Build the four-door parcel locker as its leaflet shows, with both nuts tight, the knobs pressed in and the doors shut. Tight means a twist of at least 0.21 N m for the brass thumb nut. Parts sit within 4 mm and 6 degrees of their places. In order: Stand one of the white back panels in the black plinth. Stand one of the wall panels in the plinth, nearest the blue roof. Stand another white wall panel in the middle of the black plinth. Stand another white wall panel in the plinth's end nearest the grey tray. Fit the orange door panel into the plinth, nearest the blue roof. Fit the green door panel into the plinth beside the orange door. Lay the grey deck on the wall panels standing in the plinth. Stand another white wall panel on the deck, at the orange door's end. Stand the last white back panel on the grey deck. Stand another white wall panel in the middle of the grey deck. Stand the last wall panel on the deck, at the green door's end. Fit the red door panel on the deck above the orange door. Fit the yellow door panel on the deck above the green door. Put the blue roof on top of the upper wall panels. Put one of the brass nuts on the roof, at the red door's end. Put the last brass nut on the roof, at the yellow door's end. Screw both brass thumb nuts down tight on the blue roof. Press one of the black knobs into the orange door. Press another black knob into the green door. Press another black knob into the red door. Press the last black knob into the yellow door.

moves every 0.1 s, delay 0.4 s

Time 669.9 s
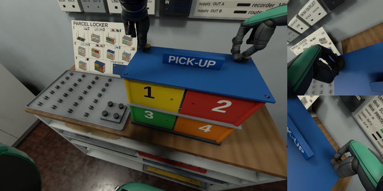C549 R566548328500600499493501600000t513545619i519551624m508564626r490540560l479539554e617505232 L497548350500600500494500400003t515458620i523428626m505451621r490460560l479460554e416493294 E515540

Rt505519491 Lt500492497r499499499l500499499
R503499497i496490495m501489495r499501499l500501499 Li498516494m500505498
Rt506518491m501488494r500502499l500501499 Lt501491496i498518494r499499499
Lt501491495m500503499r500498499
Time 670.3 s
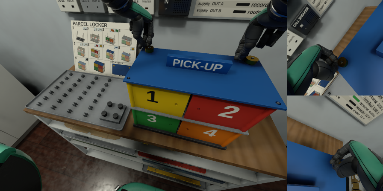C549 R567548328500600499545501589000t513546619i523548624m505553622r490541557l479540552e611497238 L497548350499600500445499416000t518446615i523440624m506455619r491459558l479459552e407500294 E515540

Ri496492496m498487494 Lt501490495r500499499
R504499497t503513494i496495497m497490495r500500501l500500501 L503499496t501495497i499514494m500498501r500499501l500500501
R507499496t502494502i500510502m498502499r500500503l501498503 L504499494499499499500t499512504i501501498m501485505r500501504
R508499496500493499500t503474505i504527504m500515501r500499505l501498504e505503491 L505498493499492498500t497531507i501487500m503471507r500502508l501502505
